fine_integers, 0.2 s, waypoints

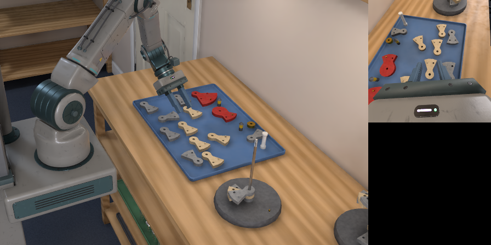R 518 149 94, 22 -67 -70, -95 -31 0, 39. Base. Camera -186 -1152 1024, 40 73 -56, 89 -46 3
51838,14894,9374,20640,-14902,8568,3913,0,0,0

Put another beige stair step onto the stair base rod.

52007,15922,6016,20952,-14580,8700,3913,7,0,-7
